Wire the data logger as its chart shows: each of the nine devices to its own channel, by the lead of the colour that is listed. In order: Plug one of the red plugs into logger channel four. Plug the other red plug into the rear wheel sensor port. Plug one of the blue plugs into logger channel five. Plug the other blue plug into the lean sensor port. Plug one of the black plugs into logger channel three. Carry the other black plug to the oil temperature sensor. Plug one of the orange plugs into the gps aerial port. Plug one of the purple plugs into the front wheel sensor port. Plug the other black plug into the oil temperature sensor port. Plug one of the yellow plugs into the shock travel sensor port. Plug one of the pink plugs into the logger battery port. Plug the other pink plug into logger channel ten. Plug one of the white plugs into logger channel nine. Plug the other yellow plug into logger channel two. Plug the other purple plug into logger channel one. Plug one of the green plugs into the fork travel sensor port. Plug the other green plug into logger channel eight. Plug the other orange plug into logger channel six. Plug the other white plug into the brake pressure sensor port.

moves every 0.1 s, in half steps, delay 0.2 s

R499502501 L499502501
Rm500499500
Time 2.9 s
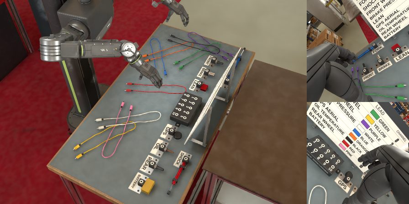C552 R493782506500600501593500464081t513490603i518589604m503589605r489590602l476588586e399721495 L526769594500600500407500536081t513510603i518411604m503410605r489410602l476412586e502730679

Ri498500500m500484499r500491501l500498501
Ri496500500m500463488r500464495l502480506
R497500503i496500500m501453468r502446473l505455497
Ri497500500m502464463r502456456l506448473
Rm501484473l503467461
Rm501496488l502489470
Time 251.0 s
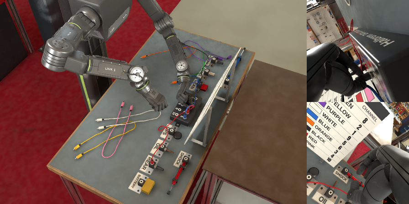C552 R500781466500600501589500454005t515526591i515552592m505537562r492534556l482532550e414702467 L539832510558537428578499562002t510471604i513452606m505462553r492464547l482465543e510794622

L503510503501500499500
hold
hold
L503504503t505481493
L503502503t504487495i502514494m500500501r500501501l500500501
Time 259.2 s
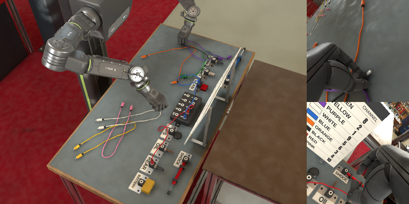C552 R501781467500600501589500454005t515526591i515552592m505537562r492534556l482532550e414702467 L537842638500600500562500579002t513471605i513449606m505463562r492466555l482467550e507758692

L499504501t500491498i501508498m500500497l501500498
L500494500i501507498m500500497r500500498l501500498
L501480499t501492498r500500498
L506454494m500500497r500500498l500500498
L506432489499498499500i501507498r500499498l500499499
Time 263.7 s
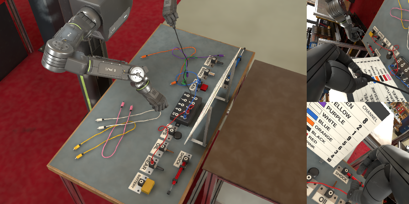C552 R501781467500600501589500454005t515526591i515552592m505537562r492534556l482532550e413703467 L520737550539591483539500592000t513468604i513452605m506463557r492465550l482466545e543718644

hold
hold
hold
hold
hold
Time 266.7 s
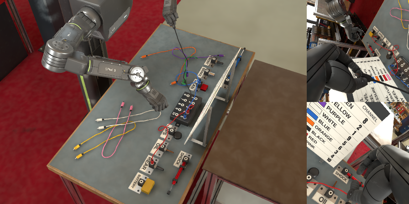C552 R501781467500600501589500454005t515526591i515552592m505537562r492534556l482532550e413703467 L520737550539591483539500592000t513468604i513452605m506463557r492465550l482466545e543718644

hold
hold
hold
hold
hold
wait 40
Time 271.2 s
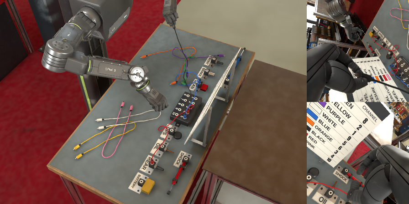C552 R501781467500600501589500454005t515526591i515552592m505537562r492534556l482532550e413703467 L520737550539591483539500592000t513468604i513452605m506463557r492465550l482466545e543718644

hold
hold
hold
hold
hold
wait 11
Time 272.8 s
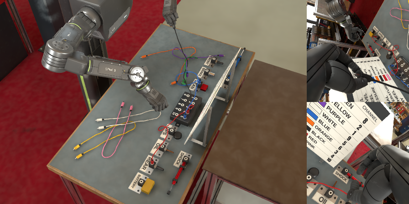C552 R501781467500600501589500454005t515526591i515552592m505537562r492534556l482532550e413703467 L520737550539591483539500592000t513468604i513451605m506463557r492465550l482466545e543718644

hold
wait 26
L494508494
L490518487
L483538472
L477554458500500503500
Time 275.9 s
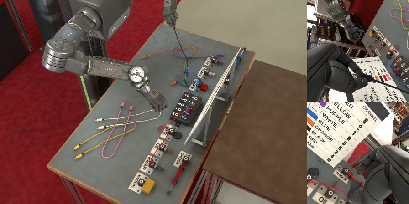C552 R501781467500600501589500454005t515526591i515552592m505537562r492534556l482532550e413703467 L519738550539591483539500592000t513468604i513451605m506463557r492465550l482466545e543718643

L473574445501502504500
L470586439501502507500
L468598436503502508500
L466604438503502511500
L473608442504504513500e494556438
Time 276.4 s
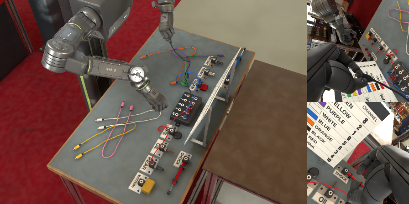C552 R501781466500600501589500454005t515526591i515552592m505537562r492534556l482532550e413703467 L514754537536592485540500592000t513468604i513451605m506463557r492465550l482466545e545726629

L480612446506504514500
L490616450506504514500
L496618450506504517500
L497618455506504517500
L497618458506504517500
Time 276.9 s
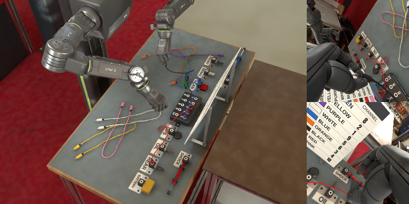C552 R501781466500600501589500454005t515526591i515552592m505537562r492534556l482532550e413703467 L510778525525596489542499591000t513468604i513451605m506463557r492465550l482466545e543740618

L497618466507504516500
L497622472507506516500e477556472
L497622480507504516500
L497622483507504516500
L499624487506504514500
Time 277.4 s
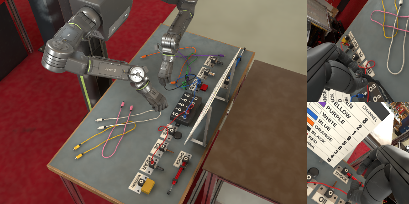C552 R501781466500600501589500454005t515526591i515552592m505537562r492534556l482532550e413703467 L509804517512599494546499589000t513468604i513451605m506463557r492465550l482466545e538753610

L496626490504504513500
L492624497503502511500
L484614507503502508500
L475596523503502506500e476542501
L466576537501500504500
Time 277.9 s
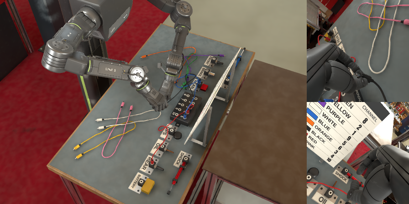C552 R501781466500600501589500454005t515526591i515552592m505537562r492534556l482532550e413703467 L507831515502600499548500588000t513468604i513451605m506463557r492465550l482466545e530767606

L462552541
L465534538501500501500
L472518531t499498499
L477508523i500502500
L486504514t499499501i500501501m500500506r500501506l500501505
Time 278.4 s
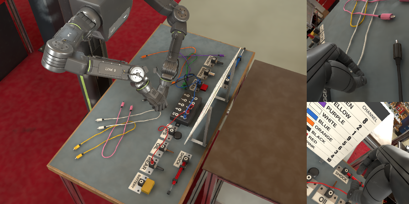C552 R501781467500600501589500454005t515526591i515552592m505537562r492534556l482532550e413703467 L500842522500600500548500587000t514465603i514455604m506463557r492465550l482466545e528773610

hold
Lt500498501i500502501
Lt500499500l500500501
Lt500494498i501506498m500500499r500500499l500500499
L500500503t500493498i501507498m500500497r500500498l500500498
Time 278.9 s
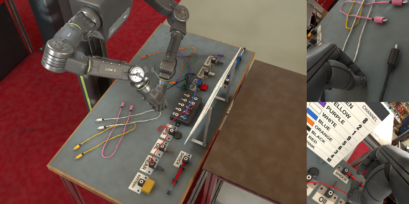C552 R501781466500600501589500454005t515526591i515552592m505537562r492534556l482532550e413703467 L498842524500600500549500587000t513465605i514455606m506463563r492466556l482467550e528773611

L500490503t500498499i500502499m500500498l500500499
L501478507t500507500i499494500m499500500r499500500
L506460514t500513500i499488500m500500502r500500501l500500501
L513446524499498499500t500511500i498485501m500500502
L524434538497496497500i499490499r500500501l500500501
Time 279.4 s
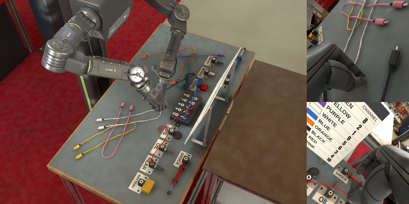C552 R501781466500600501589500454005t515526591i515552592m505537562r492534556l482532550e413703467 L499839524500600500549500587000t512470605i513453607m505463561r492466554l482467549e529772612

L535428555497494497500i500496499
L548430568497494494500e539448576
L555434578497492494500
L562440588497490492500
L569446595497488492500
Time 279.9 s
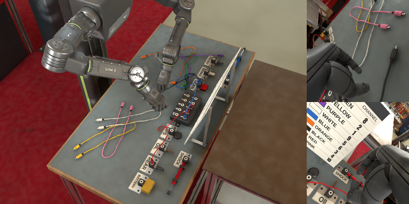C552 R501781467500600501589500454005t515526591i515552592m505537562r492534556l482532550e413703467 L506825534503600498545500589012t512477605i513444605m505463562r492466555l482467550e535766623

L569456601497488492500
L568466605497488492500
L563476609497488492500
L559482613497488489500
L554484619497486489500
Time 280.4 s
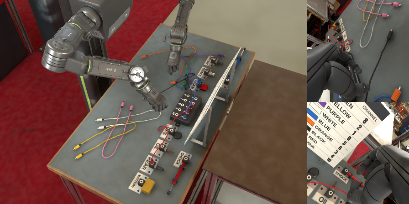C552 R501781467500600501589500454005t515526591i515552592m505537562r492534556l482532550e413703467 L522814557511599495536500593012t512478605i513443605m505463562r492466555l482467550e538754652

L548486622497486489500
L548488622499486490500
L548492622499488490500
L544494623499488490500
L535494626499488490500
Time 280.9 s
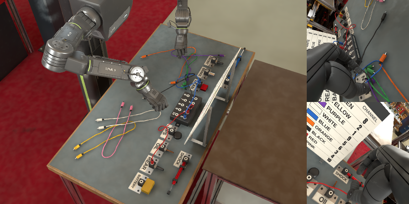C552 R501781467500600501589500454005t515526591i515552592m505537562r492534556l482532550e413703467 L534810583520598494527500596012t512478605i513443605m505463562r492466555l482467550e528745678

L531496625499486490500
L529496620499486490500
L529500620499488490500
L529502620500488489500
L527504617499490490500e421462545
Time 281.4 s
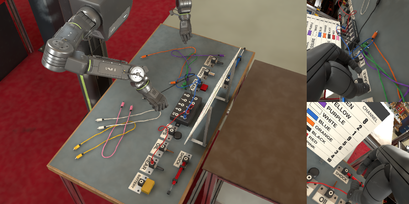C552 R501781467500600501589500454005t515526591i515552592m505537562r492534556l482532550e414703467 L542809610527596495518501598012t512478605i513443605m505463562r492466555l482467550e510734696

Re503494503 L522504613500490492500
L521504600e439478527
Re504490501 L518504583500496494500
L515506561e465496513
Re503492500 L508504542500498497500
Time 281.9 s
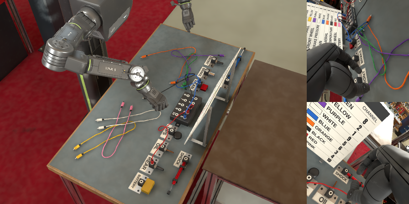C552 R501781467500600501589500454005t515526591i515552592m505537562r492534556l482532550e414703467 L547809633533594496511500599012t512478605i513443605m505463562r492466555l482467550e496728704

L504504524e483504506
Re503490500
Le492506503
Re503492500
Le494504503
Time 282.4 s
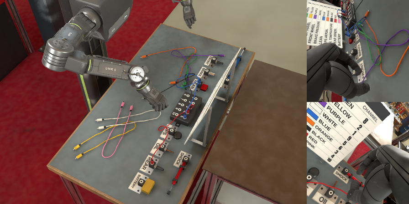C552 R501781467500600501589500454005t515526591i515552592m505537562r492534556l482532550e414703467 L549809638534594496511500599012t512478605i513443605m505463562r492466555l482467550e494727705

hold
hold
hold
hold
Rt500497504i499504505
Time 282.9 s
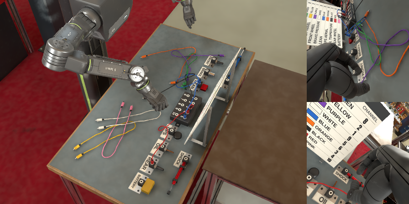C552 R501781467500600501589500454005t515526591i515552592m505537562r492534556l482532550e414703467 L549809638534594496511500599012t512478605i513443605m505463562r492466555l482467550e493728705

Rt500488511i498515512
Rt500477514i497528513
Rt499470509i499528507
Rt499475502i500521499
Rt498485499i501510498
hold
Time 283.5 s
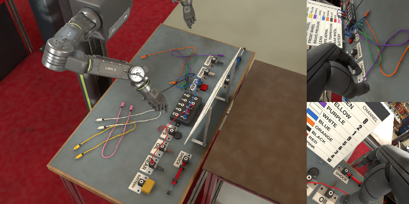C552 R501781467500600501589500454052t514496605i512585605m505537562r492534556l482532550e414703467 L549809638534594496511500599012t512478605i513443605m505463562r492466555l482467550e493728705

hold
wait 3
R494502497
R483504489499500501500
R466508474497500506500
R448516462496500510500
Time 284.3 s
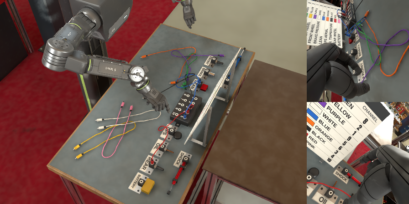C552 R501781467500600501589500454060t513490603i513589604m505537562r492534556l482532550e413703467 L549809638534594496511500599012t512478605i513443605m505463562r492466555l482467550e493728705

R429524455496500513500
R417536456499496516500e434532501
R408550464504492518500e426548503
R408566484508484520500e428562504
R417582510516474518500e435580503
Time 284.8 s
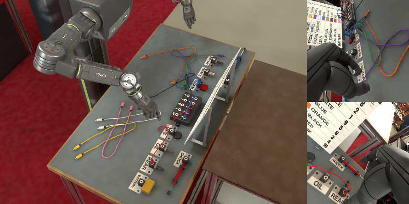C552 R487785458492600499589506455060t513490603i513589604m505537562r492534556l482532550e400709467 L549809638534594496511500599012t512478605i513443605m505463562r492466555l482467550e493727705

R433594541521462516500e448596501
R459602575525446511500e466610500 Le499496501
R489604610528432506500 L499502501
R515596640530418499500e520624497
R536580661528404492500e548616494
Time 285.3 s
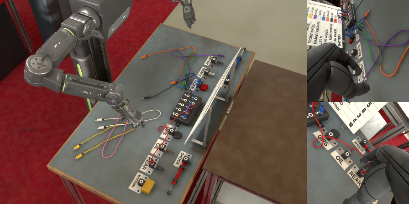C552 R472804465480598508596521482060t513490603i513589604m505537562r492534556l482532550e390731468 L549809638534594496511500599012t512478605i513443605m505463562r492466555l482467550e493727705

R552566677527394484500e576606492
R558542680521386479500e599584492
R552530674517382475500e616564492
R541518660511382472500e623540493
R528506639507388473500e624514495
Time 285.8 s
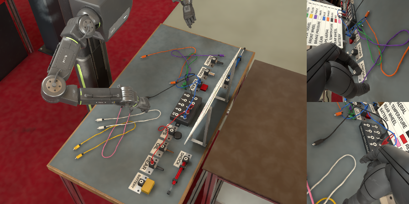C552 R482819501480597511582510556060t513490603i513589604m505537562r492534556l482532550e406753466 L549809638534594496511500599012t512478605i513443605m505463562r492466555l482467550e493728705

R514502616503394475500e620496499
R504500589500404477500e612482502
R496500566499416482500e596472503
R493500544497430486500e581468504
R491502528497444489500e564468504
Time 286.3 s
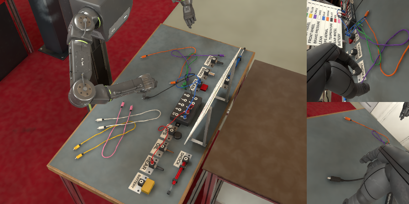C552 R487820528493600503516498599060t513490603i513589604m505537562r492534556l482532550e431754466 L549809638534594496511500599012t512478605i513443605m505463562r492466555l482467550e493728705

R491502514499458493500
R493502507499474496500e528482503
hold
hold
hold
